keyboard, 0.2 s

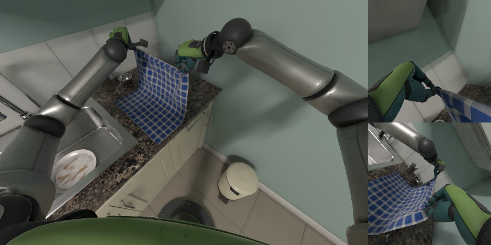R -1 277 454, -14 93 35, -81 -31 49, 0, tips 16 46 123, 18 60 126, 7 45 63, -11 43 56, -22 42 51. L -259 279 677, -5 71 70, 23 69 -69, 0, tips 16 -36 125, 17 -50 125, 6 -45 63, -10 -43 56, -22 -42 51. Camera 533, 0 80 60, 100 0 0

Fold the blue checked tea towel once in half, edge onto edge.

R> d16 f29 w20 k2 e2 l1 L> d16 f29 w19 k3 e1
